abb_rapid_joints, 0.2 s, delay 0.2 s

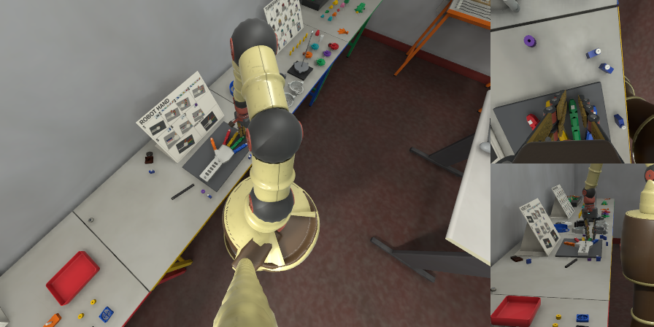R joints 40 23 45 90 -4 25 60, 400 -320 36, -6 1 -100, -99 11 7, 26. Torso joints 255. Camera 15 141 974, 26 -31 -91, -77 -64 0
MoveAbsJ [39.9,23.3,45.2,90.1,-4.3,24.6,60.3], vmax, fine, tool0;
g_MoveTo 25.6;
Set_torso [255.0];

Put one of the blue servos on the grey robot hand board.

MoveAbsJ [39.9,22.0,44.7,90.7,-4.2,25.7,60.1], vmax, fine, tool0;
g_MoveTo 25.2;
